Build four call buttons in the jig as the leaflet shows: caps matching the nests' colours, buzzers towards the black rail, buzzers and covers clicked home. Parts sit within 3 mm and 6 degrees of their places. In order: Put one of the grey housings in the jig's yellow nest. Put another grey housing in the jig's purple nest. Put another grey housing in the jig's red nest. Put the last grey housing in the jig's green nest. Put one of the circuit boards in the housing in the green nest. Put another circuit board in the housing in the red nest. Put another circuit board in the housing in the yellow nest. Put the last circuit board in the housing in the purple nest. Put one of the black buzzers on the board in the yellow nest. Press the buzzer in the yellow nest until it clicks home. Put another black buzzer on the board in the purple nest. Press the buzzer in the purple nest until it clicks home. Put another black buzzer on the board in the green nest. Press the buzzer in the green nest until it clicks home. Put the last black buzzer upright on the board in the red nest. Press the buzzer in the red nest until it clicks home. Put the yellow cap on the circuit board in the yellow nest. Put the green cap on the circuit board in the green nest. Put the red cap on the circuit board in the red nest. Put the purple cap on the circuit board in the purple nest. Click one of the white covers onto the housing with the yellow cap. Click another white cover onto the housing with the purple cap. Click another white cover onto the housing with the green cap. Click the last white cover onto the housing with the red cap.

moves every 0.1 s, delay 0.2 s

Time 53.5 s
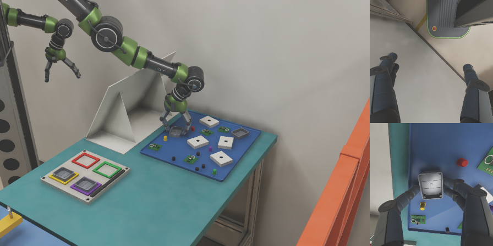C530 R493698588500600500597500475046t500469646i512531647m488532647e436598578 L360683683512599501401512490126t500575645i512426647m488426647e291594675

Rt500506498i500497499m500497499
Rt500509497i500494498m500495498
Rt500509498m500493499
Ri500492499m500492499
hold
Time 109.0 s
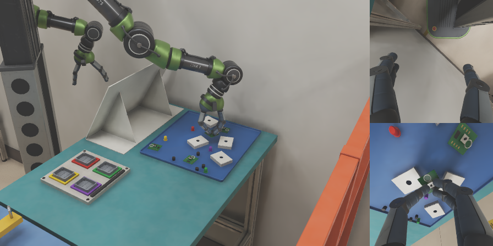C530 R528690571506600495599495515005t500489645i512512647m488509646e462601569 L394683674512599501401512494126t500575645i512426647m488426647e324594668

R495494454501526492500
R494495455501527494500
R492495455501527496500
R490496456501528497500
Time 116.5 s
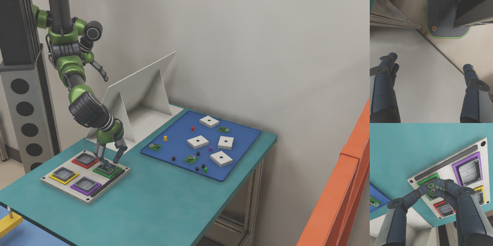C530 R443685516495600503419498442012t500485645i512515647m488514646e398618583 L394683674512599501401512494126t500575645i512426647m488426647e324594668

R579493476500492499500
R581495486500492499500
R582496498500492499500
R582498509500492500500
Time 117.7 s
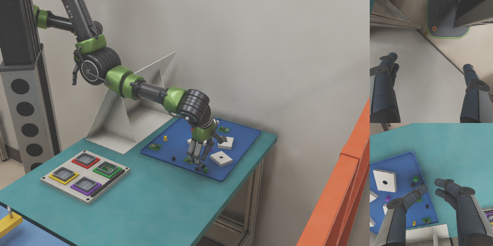C530 R516682518493600501436496423014t500484645i512515647m488515646e435613547 L394683674512599501401512494126t500575645i512426647m488426647e324594668

R532505578
R526506580
R521507581
R517508581
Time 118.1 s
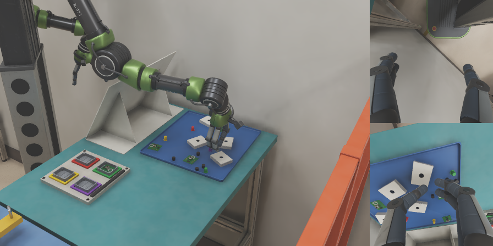C530 R531684542492600501439496421014t500484645i512515647m488515646e443611553 L394683674512599501401512494126t500575645i512426647m488426647e324594669

R513508578
R510508574
R507508565
R504509557
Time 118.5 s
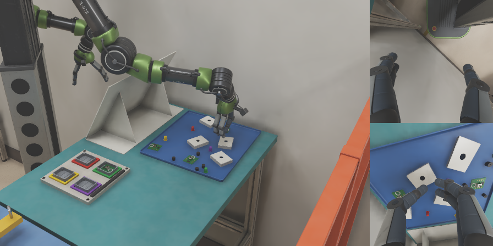C530 R538687569493600500439496421014t500484645i512515647m488515646e448610561 L394683674512599501401512494126t500575645i512426647m488426647e324594669

R502509546
R501509537
R499509525
R499508516
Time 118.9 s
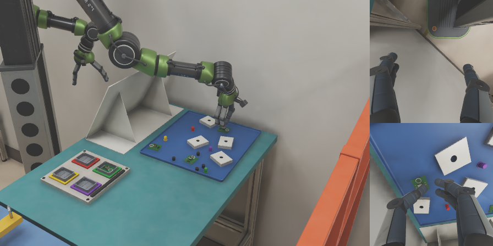C530 R541690589493600500439496421014t500484645i512515647m488515646e452608568 L394683674512599501401512494126t500575645i512426647m488426647e324594669

R499506508
hold
hold
R499499499
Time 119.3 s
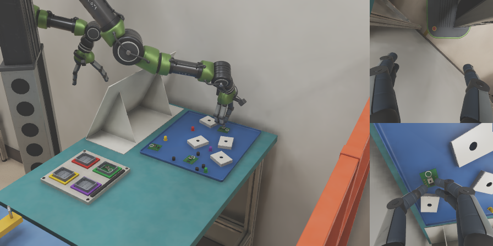C530 R541693596493600501439496421014t500484645i512515647m488515646e454606571 L394683674512599501401512494126t500575645i512426647m488426647e324594668

hold
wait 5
R498498500
hold
hold
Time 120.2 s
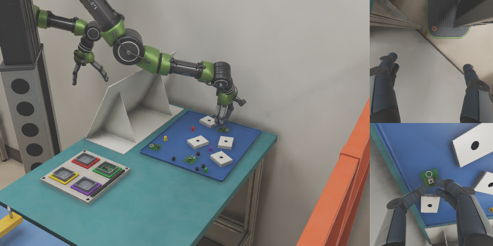C530 R541693596493600501439497421014t500484645i512515647m488515646e454606570 L394683674512599501401512494126t500575645i512426647m488426647e324594668

hold
R498508500
R498516500
R498518500
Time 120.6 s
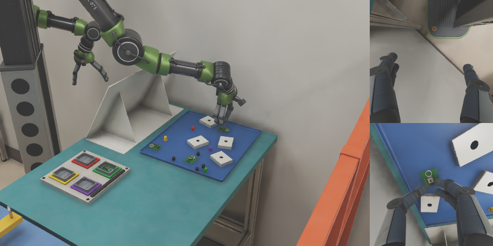C530 R541693596493600501439497421014t500484645i512515647m488515646e453607570 L394683674512599501401512494126t500575645i512426647m488426647e324594668

R498514500
R499507500
hold
hold
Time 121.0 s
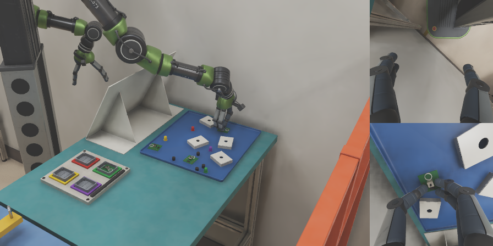C530 R540698596493600501439497421013t500484645i512515647m488515646e456605571 L394683674512599501401512494126t500575645i512426647m488426647e324594668

Rt500499501
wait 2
Rt500504501i500495500m500495500
hold
Rt500502500i500498500m500498500
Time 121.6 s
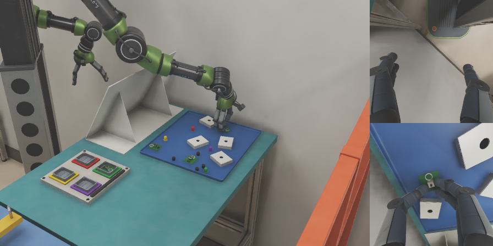C530 R541698596494600501439497421012t500485645i512515647m488515646e456605571 L394683674512599501401512494126t500575645i512426647m488426647e324594668

Rt500501499i500498499m500500499
hold
Rt500503499i500496499m500498500
R498500499m500498500
R498497499
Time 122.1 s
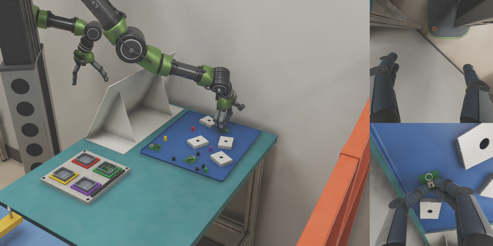C530 R541698596494600501439497421007t500488645i512513646m488511646e456605571 L394683674512599501401512494126t500575645i512426647m488426647e324594668

R498491498
R499484495
R499478486
R498475472
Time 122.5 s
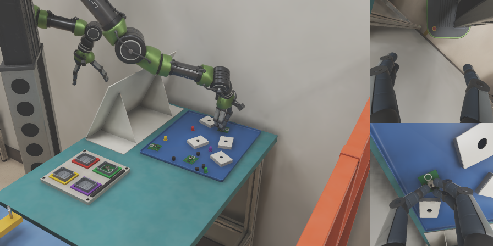C530 R540697596493600501439497421005t500488645i512512647m488510646e455605571 L394683674512599501401512494126t500575645i512426647m488426647e324594668

R496476455
R495478441
R493481432
R491484428
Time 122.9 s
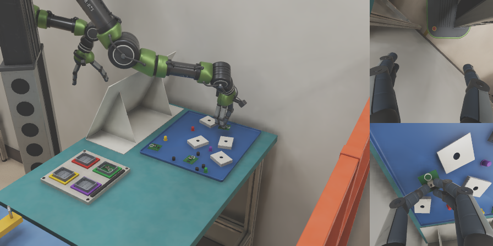C530 R540689586493600501439497421005t500489645i512512647m488510646e450608567 L394683674512599501401512494126t500575645i512426647m488426647e324594668

R487487427
R484488428
R480490429
R477491429
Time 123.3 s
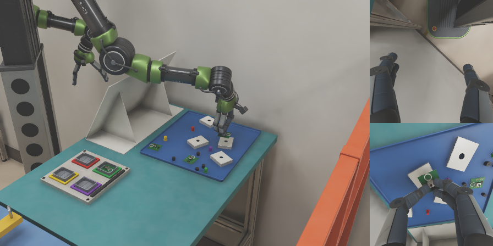C530 R537684562494600501439497421005t500489645i512512647m488510646e446611560 L394683674512599501401512494126t500575645i512426647m488426647e324594668

R474492430
R470493432
R465494434
R460494437
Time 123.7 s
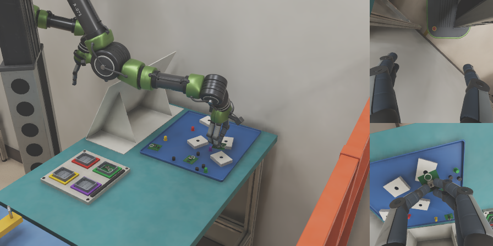C530 R529681539494600501439497421005t500489645i512512647m488510646e442612553 L394683674512599501401512494126t500575645i512426647m488426647e324594668

R455495441
R449496446500500501500
R444497452
R438498459
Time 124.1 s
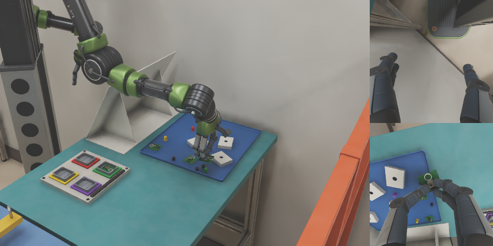C530 R516680518494600501439497421005t500489645i512512647m488510646e435613548 L394683674512599501401512494126t500575645i512426647m488426647e324594668

R434499467
R429500476
R427501486
R425501496
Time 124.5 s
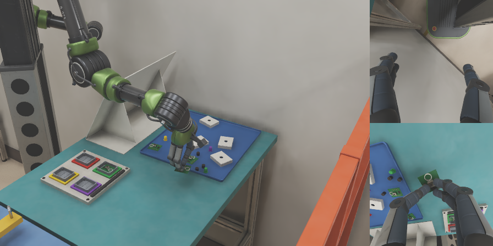C530 R495679505494600502439498421005t500489645i512512647m488510646e426616547 L394683674512599501401512494126t500575645i512426647m488426647e324594668

R426502505500501501500
R427503513500502501500
R428504521500503501500
R430505527500503501500
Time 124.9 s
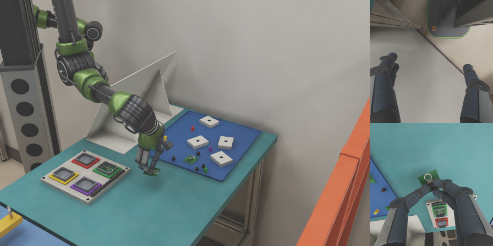C530 R471680503494600502439498421005t500489645i512512647m488510646e413619555 L394683674512599501401512494126t500575645i512426647m488426647e324594669

R432506532500503501500
R434507536500503501500
R437507539500504501500
R440508541
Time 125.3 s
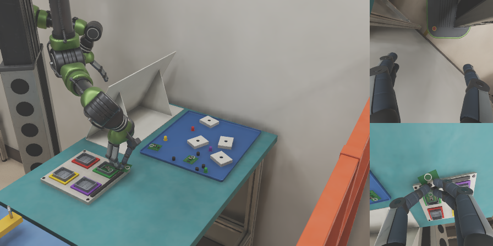C530 R448681512494600502436498423005t500489645i512512647m488510646e402619571 L394683674512599501401512494126t500575645i512426647m488426647e324594669

R445508540500503501500
R451509539500503501500
R458510535500503501500
R465510532500503501500
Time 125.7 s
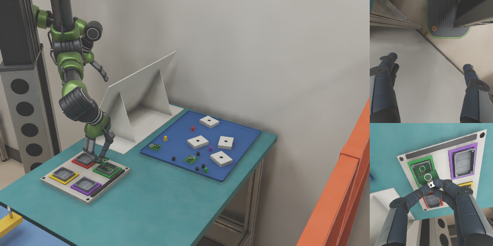C530 R428684525494600502433498426005t500489645i512512647m488510646e398616591 L394683674512599501401512494126t500575645i512426647m488426647e324594669

R471511527
R477511522500502501500
R483510516
R489509510
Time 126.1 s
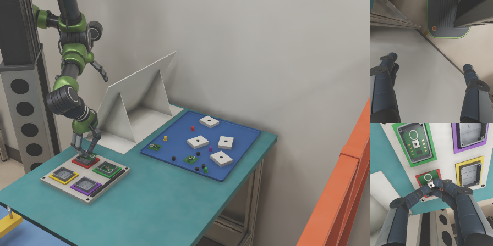C530 R417687536494600502431498428005t500489645i512512647m488510646e403611604 L394683674512599501401512494126t500575645i512426647m488426647e324594669

R494507506
hold
hold
R500501499
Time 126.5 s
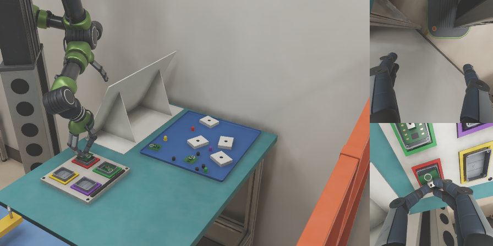C530 R413690539494600502430497429005t500489645i512512647m488510646e407609608 L394683674512599501401512494126t500575645i512426647m488426647e324594668

hold
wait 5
R501501500
hold
hold
